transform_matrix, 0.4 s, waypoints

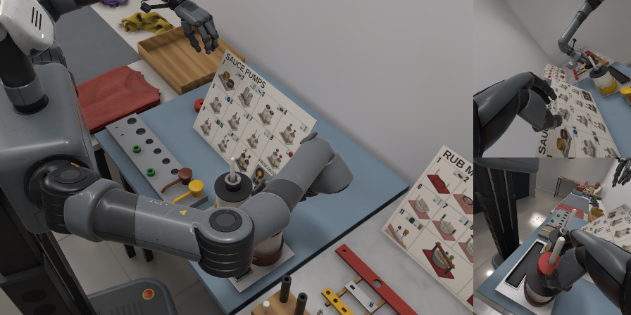R 491 -185 1041, -35 -13 -93, -34 94 0, 47, tips 17 16 124, 26 79 125, 6 79 124, -13 42 57. L 495 315 1204, 18 -32 -93, -46 81 -37, 34, tips 16 -21 124, 26 -72 125, 6 -72 125, -13 -40 66. Base. Camera 195 -784 1967, 23 63 -74, 94 -35 0
right matrix: -0.872 -0.338 -0.355 0.491 -0.313 0.941 -0.125 -0.185 0.376 0.002 -0.927 1.041; gripper: 0.047; thumb: 0.017 0.016 0.124; index: 0.026 0.079 0.125; middle: 0.006 0.079 0.124; ring: -0.013 0.042 0.057
left matrix: -0.869 -0.459 0.185 0.495 -0.495 0.807 -0.322 0.315 -0.002 -0.371 -0.929 1.204; gripper: 0.034; thumb: 0.016 -0.021 0.124; index: 0.026 -0.072 0.125; middle: 0.006 -0.072 0.125; ring: -0.013 -0.040 0.066
base: 0.000 0.000 0.000

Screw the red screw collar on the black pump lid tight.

right matrix: -0.874 -0.330 -0.356 0.491 -0.307 0.944 -0.122 -0.185 0.376 0.003 -0.927 1.034; gripper: 0.032; thumb: 0.021 0.055 0.112; index: 0.024 0.058 0.121; middle: 0.006 0.059 0.118; ring: -0.013 0.042 0.056
left matrix: -0.869 -0.459 0.184 0.496 -0.495 0.807 -0.322 0.315 -0.001 -0.371 -0.929 1.204; thumb: 0.017 -0.021 0.124
